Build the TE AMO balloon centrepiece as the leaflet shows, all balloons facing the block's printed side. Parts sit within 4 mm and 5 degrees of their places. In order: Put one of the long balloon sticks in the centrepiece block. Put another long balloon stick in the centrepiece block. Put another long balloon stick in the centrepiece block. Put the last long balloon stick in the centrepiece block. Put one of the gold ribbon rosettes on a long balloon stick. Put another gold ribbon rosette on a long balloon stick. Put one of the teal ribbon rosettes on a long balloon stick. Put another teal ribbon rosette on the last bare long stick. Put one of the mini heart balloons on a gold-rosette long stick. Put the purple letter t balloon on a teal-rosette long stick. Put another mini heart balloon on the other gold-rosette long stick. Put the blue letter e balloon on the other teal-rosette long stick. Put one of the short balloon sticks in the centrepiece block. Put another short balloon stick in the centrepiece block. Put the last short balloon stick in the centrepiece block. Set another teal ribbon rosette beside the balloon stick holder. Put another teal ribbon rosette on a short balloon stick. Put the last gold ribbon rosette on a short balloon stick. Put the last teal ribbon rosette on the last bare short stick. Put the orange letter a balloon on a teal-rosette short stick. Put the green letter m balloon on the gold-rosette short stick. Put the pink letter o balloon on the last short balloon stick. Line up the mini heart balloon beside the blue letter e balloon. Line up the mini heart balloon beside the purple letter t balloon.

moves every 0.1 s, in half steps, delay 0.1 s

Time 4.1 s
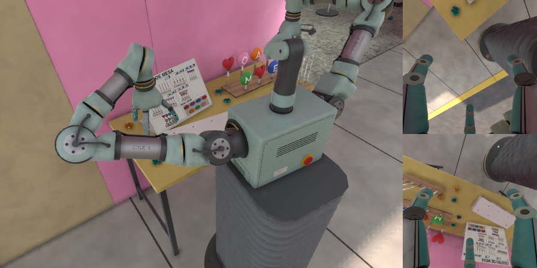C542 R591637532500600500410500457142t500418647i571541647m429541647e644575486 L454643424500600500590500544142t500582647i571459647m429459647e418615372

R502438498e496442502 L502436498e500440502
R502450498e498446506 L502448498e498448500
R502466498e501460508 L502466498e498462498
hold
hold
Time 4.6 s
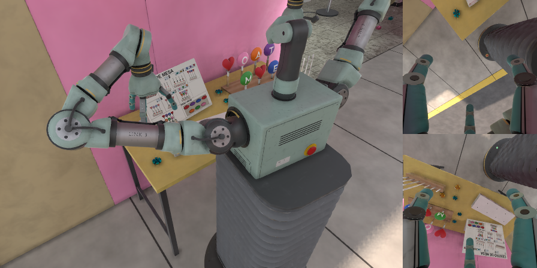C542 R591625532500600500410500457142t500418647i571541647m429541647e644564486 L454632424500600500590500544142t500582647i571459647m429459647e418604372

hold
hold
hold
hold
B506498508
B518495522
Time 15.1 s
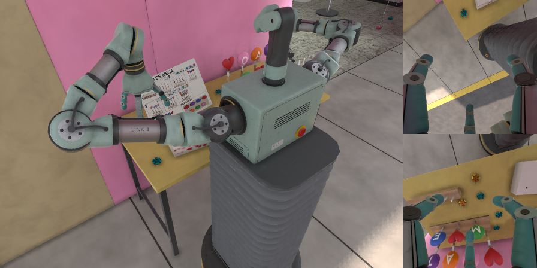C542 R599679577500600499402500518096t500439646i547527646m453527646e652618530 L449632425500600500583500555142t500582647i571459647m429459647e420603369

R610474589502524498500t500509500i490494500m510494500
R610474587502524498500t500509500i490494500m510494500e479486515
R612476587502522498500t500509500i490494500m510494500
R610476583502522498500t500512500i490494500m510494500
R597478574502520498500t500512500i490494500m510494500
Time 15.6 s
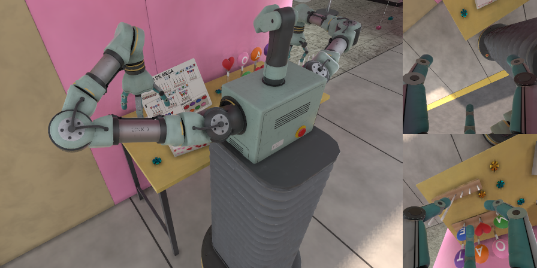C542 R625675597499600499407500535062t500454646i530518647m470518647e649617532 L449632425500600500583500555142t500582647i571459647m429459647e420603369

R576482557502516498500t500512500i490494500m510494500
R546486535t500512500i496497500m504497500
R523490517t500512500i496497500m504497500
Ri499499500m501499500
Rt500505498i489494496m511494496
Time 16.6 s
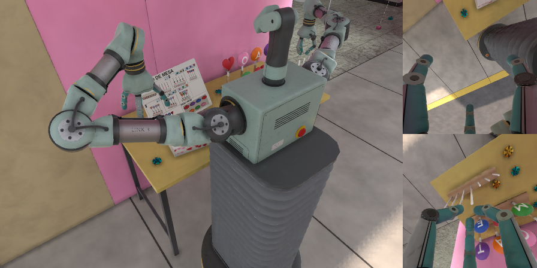C542 R637672606500600500410500543015t500481644i512507643m488507643e642616536 L450631425500600500583500555142t500582647i571459647m429459647e420603369

Rt500494503
R498496496
hold
hold
hold
hold
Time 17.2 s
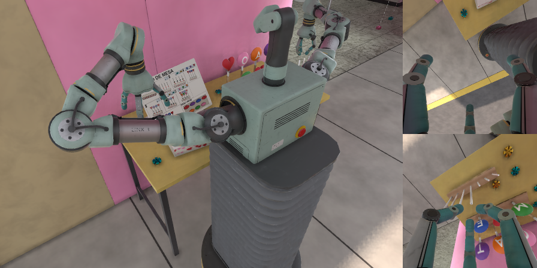C542 R637672606500600500410500543028t500478647i519511646m481511646e642616536 L450631425500600500583500555142t500582647i571459647m429459647e420603369

hold
R498516496500502500500
R496536494
R496556494
R496568494502502500500
R496574496
R498576496
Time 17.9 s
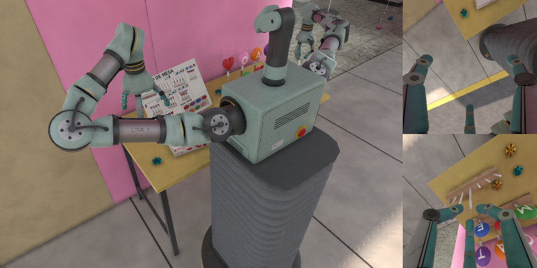C542 R636680606500600499410500544028t500478647i519511646m481511646e643619536 L450631425500600500583500555142t500582647i571459647m429459647e420603369

R500570496e494524506
R502560496e491518511
R502538498
hold
hold
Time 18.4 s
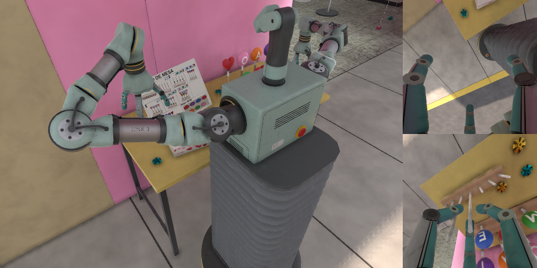C542 R636694606500600500411500545028t500478647i519511646m481511646e643623537 L450631425500600500583500555142t500582647i571459647m429459647e420603369

R498498496t500504500i497498500m503498500
Rt500505500m504498500
Rt500505500i496498500
Rt500505500i496498500m504498500
Rt500505500i496498500m504498500
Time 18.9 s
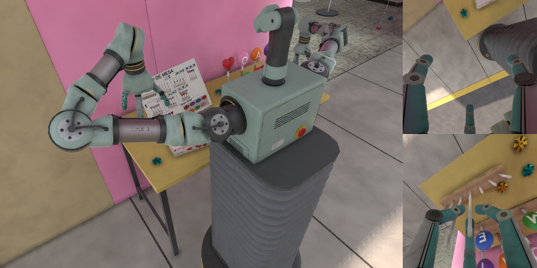C542 R636695606500600500411500545020t500482647i516509646m484509646e643624537 L450632425500600500583500555142t500582647i571459647m429459647e420603369

Rt500505500i496498500m504498500
Rt500505500i496498500m504498500
Rt500505500i496498500m504498500
Rt500505500i496498500m504497500
Rt500505500i496497500m504497500
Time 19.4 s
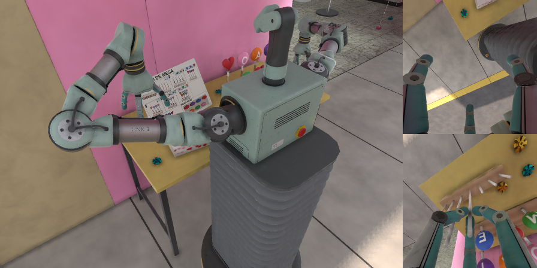C542 R636695606500600500411500545006t500490647i510506647m490506647e643624537 L450631425500600500583500555142t500582647i571459647m429459647e420603369

R500494498t500501500i500499500m501499500
R500480498t500503498i496497497m504497497
R500462498
R498438498t500505497i494497497m506497497
R498422498t500505498
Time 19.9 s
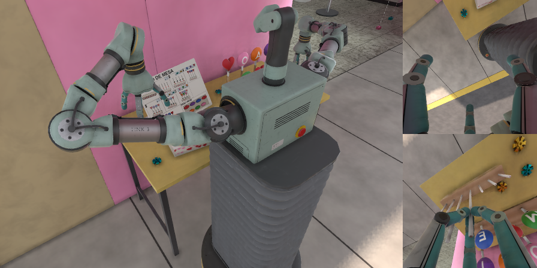C542 R636692606500600500411500545003t500492646i510505646m491504646e643622536 L450631425500600500583500555142t500582647i571459647m429459647e420603369

R496412496t500504499
R493412492t500502500i494499498m506499498
R483424485
R477442479i493499498
R479464483i493499497m507499497
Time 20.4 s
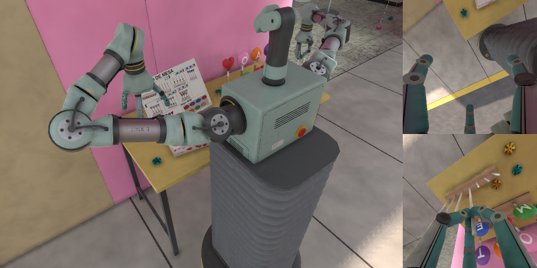C542 R635677606500600500411500545001t500495646i510505647m491504647e644617535 L450631425500600500583500555142t500582647i571459647m429459647e420603369

Rt500502499i494497497m506498497
hold
R498496496
Ri494498497
R500496496i494499497
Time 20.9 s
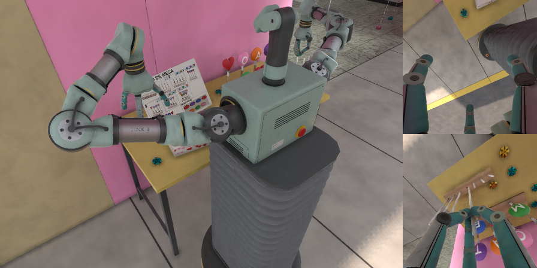C542 R632673604500600500411500545001t500495646i510504647m491504647e645616534 L450631425500600500583500555142t500582647i571459647m429459647e420603369

hold
hold
hold
hold
R472494496
R441494494500498500500i494499498
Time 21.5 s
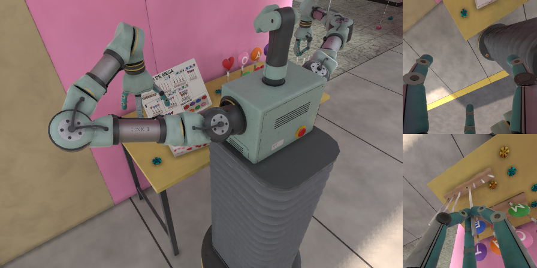C542 R632673604500600500411500545001t500495646i510504647m491504647e645616534 L450631425500600500583500555142t500582647i571459647m429459647e420603369

R405494490e471482516
R381494486e463478518
R364492481500498500500e454478525
R358492479500496502500e446476528
R356492475t500501499
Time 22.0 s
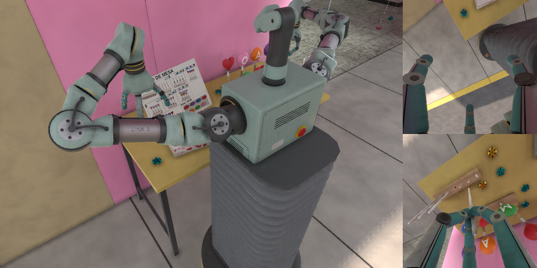C542 R614672603500600500410500544001t500495646i510505647m491504647e640613537 L450631425500600500583500555142t500582647i571459647m429459647e420603369

R358494473500496502500
R360494471500496500500
R362494471
R362496471500496500500
R362496467500496502500
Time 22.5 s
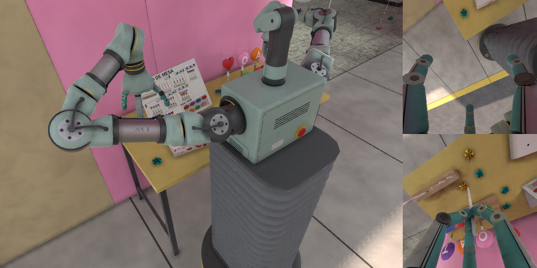C542 R585672599500600500409500541001t500495646i510505647m491504647e628608542 L449632425500600500583500555142t500582647i571459647m429459647e420603369

R363496463500496502500m506499498
R363494457500496502500e407478518
R367492453500496500500
R368492448500494500500m506499497
R368492442
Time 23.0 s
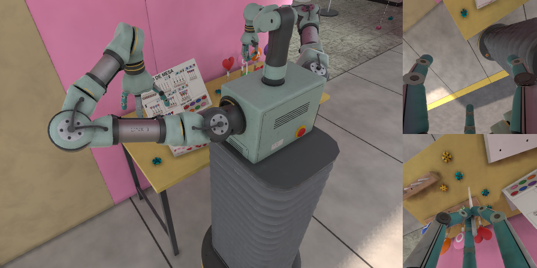C542 R557671592500600500408500539001t500495646i510505647m491504647e611604547 L449632425500600500583500555142t500582647i571459647m429459647e420603369

R368494440500494502500
R369496434500494502500
R373498432500494502500
R377498426500494502500e397486491
R381498424500494500500
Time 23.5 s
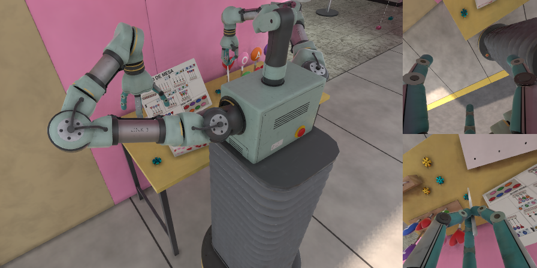C542 R530671580500600500406500535001t500495645i510505647m491504647e592601547 L449632425500600500583500555142t500582647i571459647m429459647e420603369

R383496421500494500500i493498497
R385496419500494502500
R386496415498494502500
R390498409498492502500
R396498405500492502500
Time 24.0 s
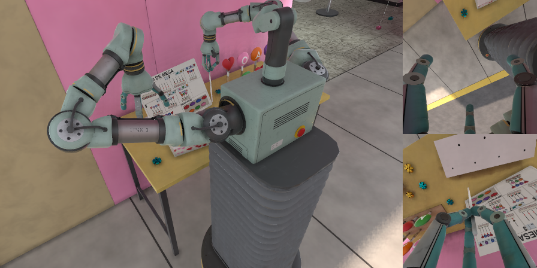C542 R502670563500600500405500531001t500495645i509504647m491504647e567599543 L449632425500600500583500555142t500582647i571459647m429459647e420603369

R401498400500492502500t500500501e403492458
R405498398500492500500e403494452
R405498396500490500500
R405498394500490502500t500501499
R405498392500490502500t500502498i495498497
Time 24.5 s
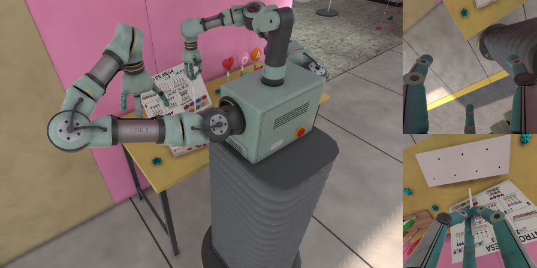C542 R483670545500600500403500526001t500495647i509504647m491504647e552597536 L449632425500600500583500555142t500582647i571459647m429459647e420603369

R407500392500488502500
R407504392500486502500t500501499e406536438
R413514401500484502500m505498498e410548440
R422528413500484502500i494499498e416564445
R448542439500486500500e439566462
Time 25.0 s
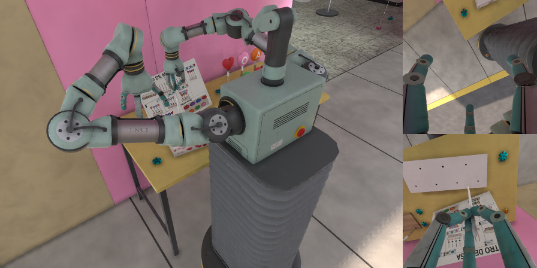C542 R463671524499600500401499517001t500495645i510504647m491504647e533601524 L449632425500600500583500555142t500582647i571459647m429459647e420603369

R472550466m506499498e463558478
R491538487t500501500
Rm506499497
R504506498i494498497
hold
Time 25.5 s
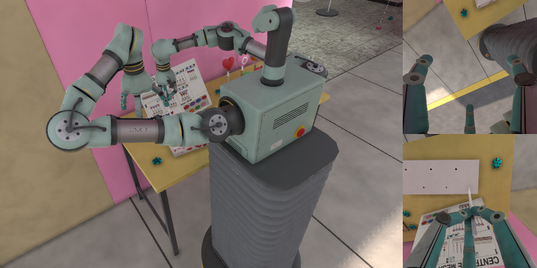C542 R455680516500600500401500511001t500495646i509504647m491503647e526610520 L449632425500600500583500555142t500582647i571459647m429459647e420603370

hold
R504498500
Rm506500497
hold
R508498501
